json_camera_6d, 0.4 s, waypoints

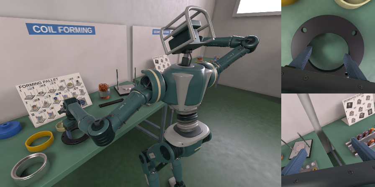R 340 -374 1147, -45 8 89, 87 -20 45, 110. L -386 237 778, -9 88 47, 50 -37 78, 78. Base. Camera 599, 2 -90 -43
{"right": {"position": [0.340, -0.374, 1.147], "rotation": [-0.215, -0.976, -0.024, 0.868, -0.202, 0.454], "gripper": 0.110}, "left": {"position": [-0.386, 0.237, 0.778], "rotation": [-0.861, -0.309, 0.403, 0.500, -0.371, 0.783], "gripper": 0.078}, "base": [0.000, 0.000, 0.000]}

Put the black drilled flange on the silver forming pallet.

{"right": {"position": [0.341, -0.374, 1.147], "rotation": [-0.214, -0.977, -0.023, 0.868, -0.201, 0.454], "gripper": 0.110}, "left": {"position": [-0.384, 0.173, 0.748], "rotation": [-0.860, -0.314, 0.402, 0.501, -0.370, 0.783], "gripper": 0.110}, "base": [0.000, 0.000, 0.000]}
